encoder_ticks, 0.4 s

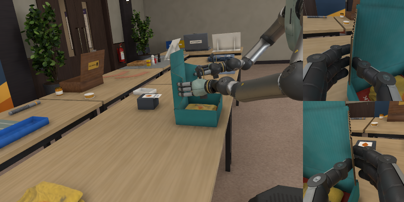R joints 31 63 -79 120 37 -21 139, 583 -179 204, 92 38 -14, 38 -93 -1, 0, tips 0 -8 144, 23 6 147, 0 6 147, -23 15 143. L joints 23 58 -68 120 31 -22 135, 583 147 203, 90 -40 -14, -41 -91 1, 0, tips 0 4 144, 23 -10 147, 0 -10 147, -23 -15 143. Torso joints 774. Base. Camera 297 1179 480, 38 -88 -30, -92 -37 -9
2404,2763,1152,3412,2466,1810,3634,0,0,-8,144,23,6,147,0,6,147,-23,15,143,2311,2703,1276,3413,2404,1803,3579,0,0,4,144,23,-10,147,0,-10,147,-23,-15,143,774,0,0,2048

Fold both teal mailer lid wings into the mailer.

2377,2710,1152,3429,2542,1748,3545,0,0,16,129,23,-13,138,0,-13,137,-23,14,143,2296,2649,1257,3427,2488,1746,3491,0,0,-20,129,23,9,138,0,9,138,-23,-15,143,774,0,0,2048
